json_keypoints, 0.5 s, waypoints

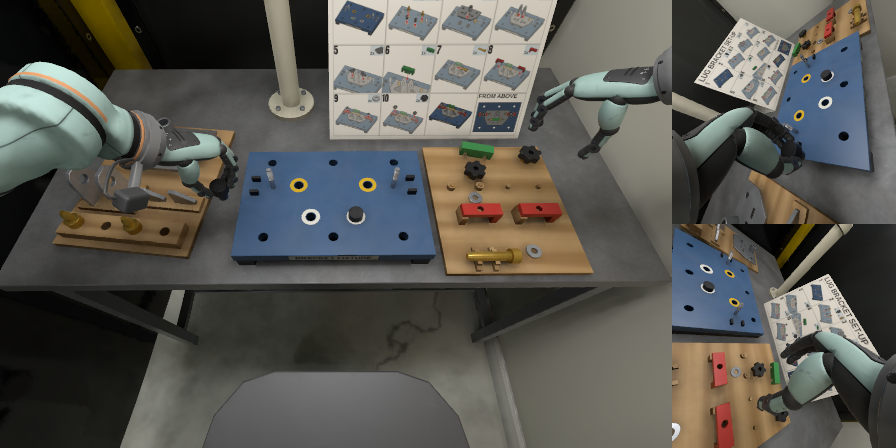R 481 -315 194, 0 -1 -100, 76 65 -1, 60, tips 13 3 104, 18 76 105, 3 76 105. L 438 177 138, -1 1 -100, -72 70 1, 19, tips 13 -23 104, 20 -55 105, 5 -55 105. Base. Head 0 50. Camera 157 0 509, 50 0 -87, 0 -100 0
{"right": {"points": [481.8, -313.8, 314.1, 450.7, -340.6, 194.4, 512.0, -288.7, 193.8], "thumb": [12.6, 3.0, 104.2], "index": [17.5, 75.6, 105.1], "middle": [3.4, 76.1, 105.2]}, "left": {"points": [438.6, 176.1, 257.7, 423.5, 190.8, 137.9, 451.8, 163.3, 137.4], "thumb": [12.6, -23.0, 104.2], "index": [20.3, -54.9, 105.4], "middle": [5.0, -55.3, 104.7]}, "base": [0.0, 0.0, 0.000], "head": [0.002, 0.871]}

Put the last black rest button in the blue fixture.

{"right": {"points": [481.6, -315.0, 313.5, 450.6, -341.5, 193.7, 511.7, -289.8, 193.2], "thumb": [12.8, 3.1, 104.1], "index": [17.5, 76.0, 105.0], "middle": [3.0, 76.0, 105.2]}, "left": {"points": [443.0, 50.8, 223.6, 433.8, 59.8, 103.6, 451.5, 42.5, 103.5], "thumb": [12.6, -33.0, 101.2], "index": [19.4, -49.2, 104.0], "middle": [5.0, -51.0, 103.1]}}
